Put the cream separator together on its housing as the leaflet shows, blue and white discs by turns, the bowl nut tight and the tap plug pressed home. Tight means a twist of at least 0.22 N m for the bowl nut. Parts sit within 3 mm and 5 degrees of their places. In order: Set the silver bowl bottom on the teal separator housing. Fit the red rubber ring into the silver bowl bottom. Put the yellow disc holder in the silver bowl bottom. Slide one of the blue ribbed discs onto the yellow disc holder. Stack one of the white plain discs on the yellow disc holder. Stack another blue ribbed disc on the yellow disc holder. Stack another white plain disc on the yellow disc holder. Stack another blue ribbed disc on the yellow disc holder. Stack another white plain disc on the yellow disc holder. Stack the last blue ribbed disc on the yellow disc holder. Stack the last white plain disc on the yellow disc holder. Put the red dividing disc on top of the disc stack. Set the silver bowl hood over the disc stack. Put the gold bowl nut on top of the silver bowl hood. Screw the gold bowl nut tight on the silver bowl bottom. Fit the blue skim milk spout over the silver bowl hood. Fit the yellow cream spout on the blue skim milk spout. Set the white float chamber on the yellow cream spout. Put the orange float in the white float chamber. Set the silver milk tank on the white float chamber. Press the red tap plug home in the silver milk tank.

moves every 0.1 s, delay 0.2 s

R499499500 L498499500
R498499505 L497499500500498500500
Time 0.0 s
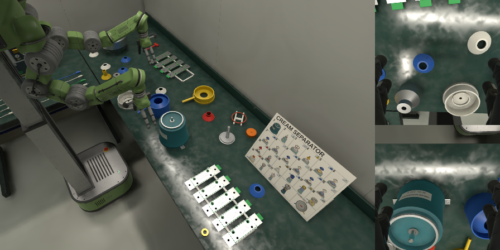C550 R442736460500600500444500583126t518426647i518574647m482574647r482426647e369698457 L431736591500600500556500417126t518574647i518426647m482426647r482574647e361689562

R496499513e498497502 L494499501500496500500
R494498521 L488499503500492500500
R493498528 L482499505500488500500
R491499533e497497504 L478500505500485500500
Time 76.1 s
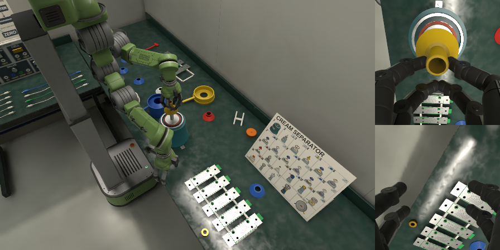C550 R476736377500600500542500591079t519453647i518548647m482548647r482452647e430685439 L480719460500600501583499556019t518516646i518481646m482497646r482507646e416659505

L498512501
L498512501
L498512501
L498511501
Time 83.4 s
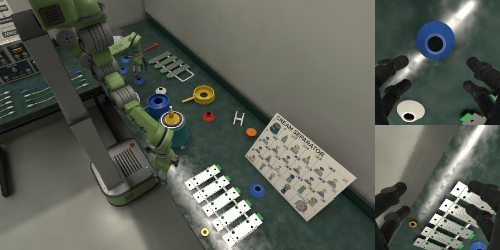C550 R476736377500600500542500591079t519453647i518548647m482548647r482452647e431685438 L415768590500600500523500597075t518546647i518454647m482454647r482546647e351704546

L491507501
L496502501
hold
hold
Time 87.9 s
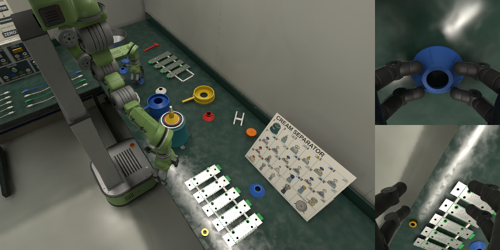C550 R476736377500600500542500591079t519453647i518548647m482548647r482452647e431685438 L409784590500600500519500598033t518525630i518476630m482477630r482524630e349706544

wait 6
Li500501500m500501500r500498499
Li500501500m500501500r500499500
Lt500501500i500499500m500499500r500501500
Lt500502500i500498500m500498500r500502500
Lt500503500i500497500m500497500r500503500
Lt500504500i500497500m500497500r500504500
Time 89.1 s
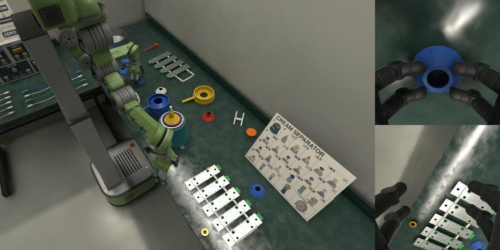C550 R476736377500600500542500591079t519453647i518548647m482548647r482452647e431685438 L409784590500600500519500598031t518525629i518477629m482479629r482523629e349706544

Lt500507502i500492502m500489502r500509503
Lt500510507i500489507m500484508r500513508
Lt500507507i500490508m500488508r500509507
Li500494505m500495505
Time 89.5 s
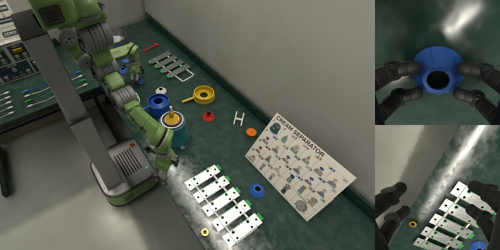C550 R476736377500600500542500591079t519453647i518548647m482548647r482452647e431685438 L409785590500600500519500598044t518531631i518471631m482471631r482530631e349706544

hold
hold
hold
hold
Lt500501500
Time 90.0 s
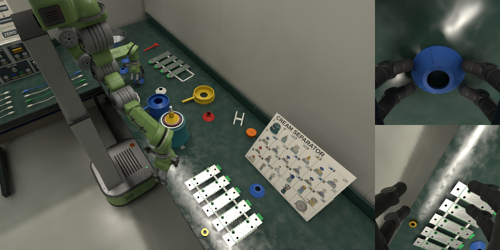C550 R476736377500600500542500591079t519453647i518548647m482548647r482452647e431685438 L409784590500600500519500598057t518536637i518463637m482463637r482537637e349706544

hold
hold
Lt500502504i500497504m500497504r500503504
hold
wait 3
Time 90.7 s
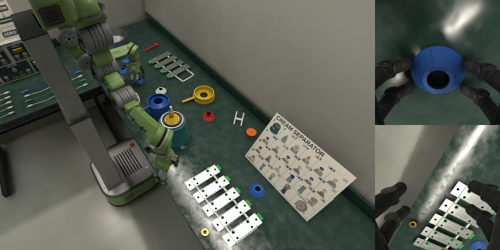C550 R476736377500600500542500591079t519453647i518548647m482548647r482452647e431685438 L409784590500600500519500598063t518539641i518460641m482460641r482540641e349706544

Lt500501500
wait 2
L499501501
L498502501
L498504501
L499505500
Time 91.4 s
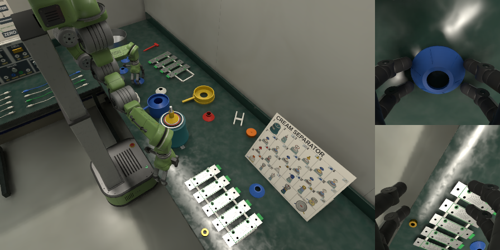C550 R476736377500600500542500591079t519453647i518548647m482548647r482452647e431685438 L409785590500600500519500598064t518540641i518460641m482460641r482540641e349706544

hold
hold
hold
Lt500498498i500503496m500503496r500496496
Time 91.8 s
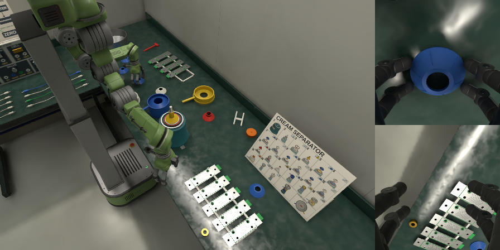C550 R476736377500600500542500591079t519453647i518548647m482548647r482452647e431685438 L409785590500600500519500598063t518540641i518460641m482460641r482540641e349706544

Lt500495495i500504496m500504496
Lt500493499i500508499m500508499r500492499
Lt500489498i500514498m500514498r500486498
Lt500495500i500509499m500509499r500491499
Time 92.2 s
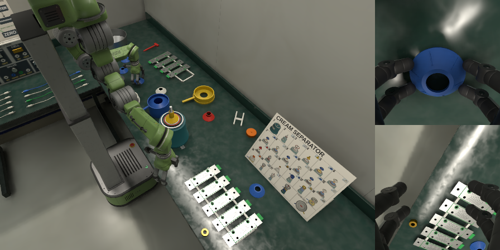C550 R476736377500600500542500591079t519453647i518548647m482548647r482452647e431685438 L409786590500600500519500598057t518537638i518464637m482463638r482536638e349706544

Lt500495499i500510498m500510498r500490498
Lt500494499i500511498r500489498
Lt500493498i500512497m500512497r500487497
hold
Lt500491498i500514497m500514497r500485497
Lt500490498i500516496m500515496r500484496
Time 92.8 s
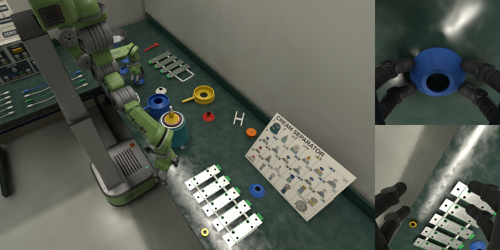C550 R476736377500600500542500591079t519453647i518548647m482548647r482452647e431685438 L409786590500600500519500598055t519535639i518464639m482464639r482536639e349706544

Li500517496m500516496r500483496
Lt500489497i500518495m500518495r500482495
Lt500488497i500519495m500519495r500480495
L498501500
L498500500
L499499500
L499497500
L500494501
L500491501
L500490501
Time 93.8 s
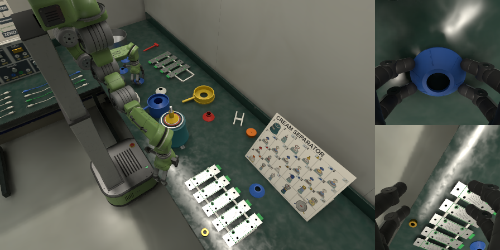C550 R476736377500600500542500591079t519453647i518548647m482548647r482452647e431685438 L409785590500600500519500598055t519535639i518465639m482465639r482536639e349706544

L500491500
L500494500
hold
Li500519494m500516495r500479493
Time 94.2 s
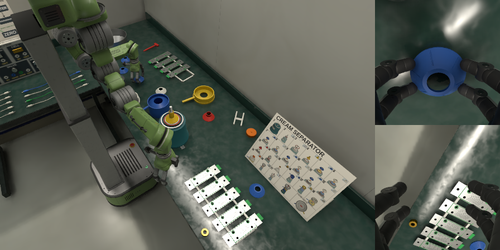C550 R476736377500600500542500591079t519453647i518548647m482548647r482452647e431685438 L409781590500600500519500598054t519535639i518465639m482466639r482536639e349706544

hold
L499499501
L500492501
L502483500
L504475499
L506470498
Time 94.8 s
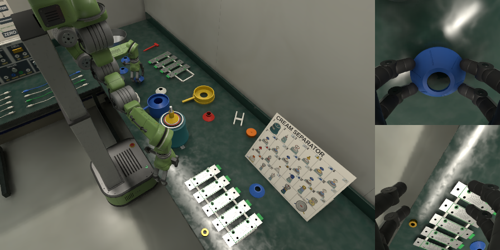C550 R476736377500600500542500591079t519453647i518548647m482548647r482452647e431685438 L409780590500600500519500598054t519534639i518465639m482466639r482536639e349706544

L509469495
L513471490500501501500
L520472485500504501500
L525473479499507500500
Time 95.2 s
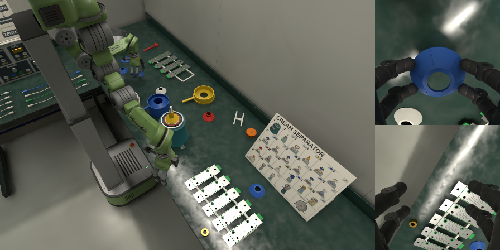C550 R476736377500600500542500591079t519453647i518548647m482548647r482452647e431685438 L412768589501600500519500598054t519534639i518465639m482466638r482536639e349704544

L530474476499508500500
L532476474499508500500
L533477473500507500500
L533478472499507500500
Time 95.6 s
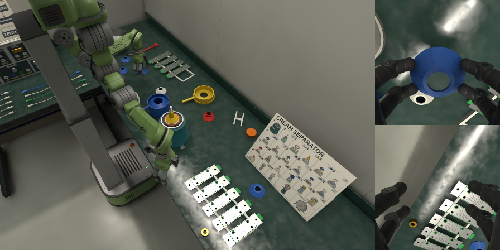C550 R476736377500600500542500591079t519453647i518548647m482548647r482452647e431685438 L422757581500600500527500596054t519534639i518465639m482466638r482536639e353703548

L533478472499508500500
L532477472499508500500
L531476472499508499500
L531477473499507499500
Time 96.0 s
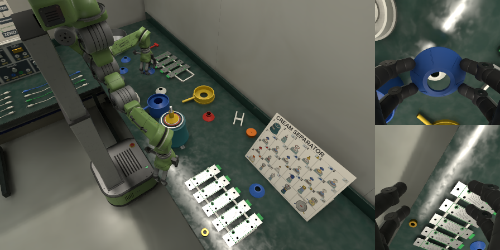C550 R476736377500600500542500591079t519453647i518548647m482548647r482452647e431685438 L436748569499600501537500593054t519534639i518465639m482466638r482536639e363700550

L532478473500507500500
L533479472500508500500
L531479469499508500500
L528479467499508499500
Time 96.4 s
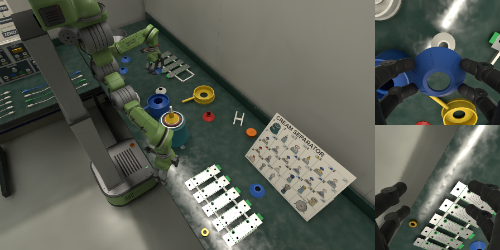C550 R476736377500600500542500591079t519453647i518548647m482548647r482452647e430685438 L450738558499600501546500589054t519534639i518465639m482466638r482536639e376696550

L526481465499508499500
L523483463500508499500i501519494m501516496r501479493
L518485462500508500500
L513487462500507499500
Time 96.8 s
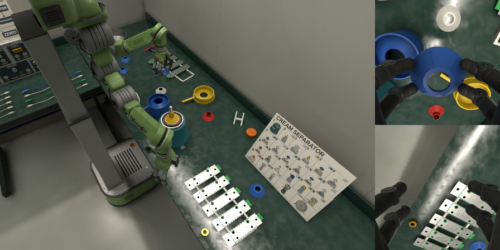C550 R476736377500600500542500591079t519453647i518548647m482548647r482452647e430685439 L463730544499600501557500582054t519534639i518465639m482467638r482536639e389690547

L509489463500507499500
L506490464500507499500
L504492462500506499500i501519494m501516496r501479493
L503494459500506499500i501519494m501516496r501479493
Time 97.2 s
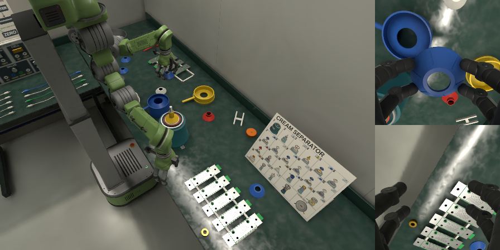C550 R476736377500600500542500591079t519453647i518548647m482548647r482452647e430685439 L470725528499600502565499576053t519534639i518465639m482467638r482536639e397685541

L501496459500506500500i501519494m501516496r501479493
L500497459500506500500i501519494m501516496r501479493
L499497460500506499500t500495496i500508496m500508495r500492496
L499497461500507499500t500507496i500487497m500488495r500513497
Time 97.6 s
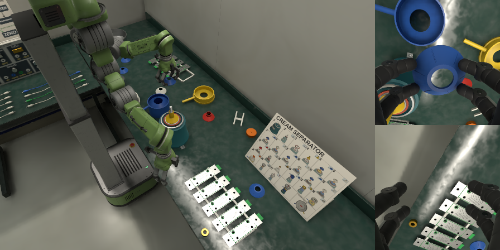C550 R476736377500600500542500591079t519453647i518548647m482548647r482452647e430685439 L472723512500600502572499570037t519528637i518474636m482475637r482526636e401682533

L499497462500507500500t500512500i500482502m500483501r500518502
L499497462500506499500
L500497463500506499500
L501497465500506499500t500501500
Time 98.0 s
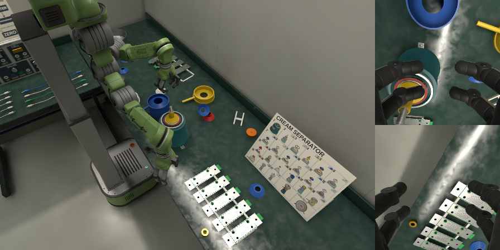C550 R476736377500600500542500591079t519453647i518548647m482548647r482452647e430685439 L472722495500600503578498562042t519530633i518472632m482472632r482527632e404679525

L502497470
L502499474
L502499477
L503500479
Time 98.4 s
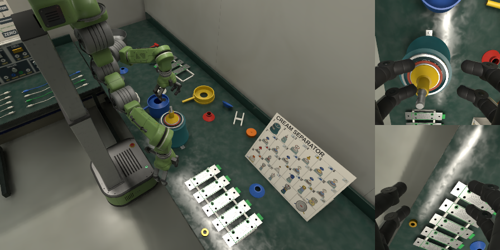C550 R476736377500600500542500591079t519453647i518548647m482548647r482452647e430685439 L473721481501600504582497557054t519535635i518465635m482465635r482534634e408675517

L503500478
L504500478
L504499480
L503500484
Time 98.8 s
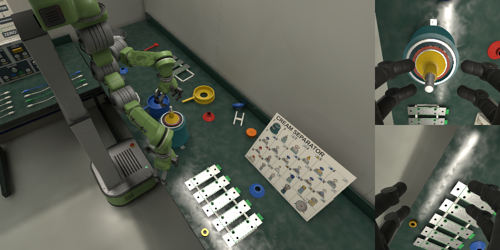C550 R476736377500600500542500591079t519453647i518548647m482548647r482452647e430685439 L475722471500600504582497557054t519535634i518465635m482465635r482534634e411670511

L501500491
hold
hold
hold
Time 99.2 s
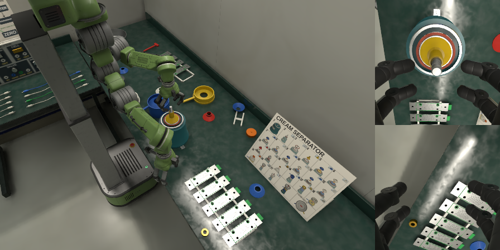C550 R476736377500600500542500591079t519453647i518548647m482548647r482452647e430685439 L477722464501600504582497557054t519535634i518465635m482465635r482534634e413665506

hold
hold
hold
hold
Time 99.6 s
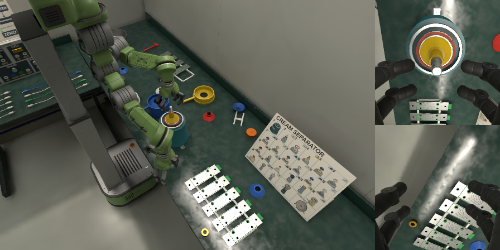C550 R476736377500600500542500591079t519453647i518548647m482548647r482452647e430685439 L477722464501600504582497557054t519535634i518465635m482465635r482534634e413666507

L498498501
hold
hold
hold
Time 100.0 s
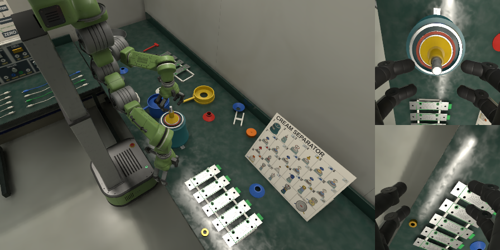C550 R476736377500600500542500591079t519453647i518548647m482548647r482452647e430685439 L477722464501600504582497557054t519535634i518465635m482465635r482534634e413666507

L497499509t500503505i500495507m500495507r500506507
L496499519500499500500t500504507
L496501533500497500500m500496505
L496501543500495500500r500501502
L495502550500494501500
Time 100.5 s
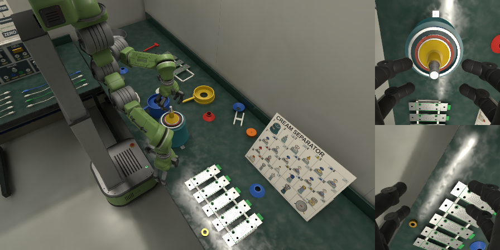C550 R476736377500600500542500591079t519453647i518548647m482548647r482452647e430685439 L477722467501600504582497557062t519538639i518460640m482460640r482540640e412668509

L495501552500494501500
L496501553500495501500
L497501554500495501500t500502500
L497501554500494501500
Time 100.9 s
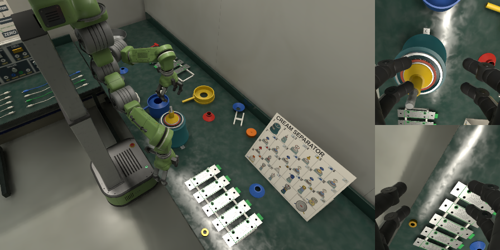C550 R476736377500600500542500591079t519453647i518548647m482548647r482452647e430685439 L475722487501600503577498563063t519539642i518460642m482459642r482541642e408677520

L497502554500494500500
L496502555500494500500
L495503555500494501500
L494503555500494501500
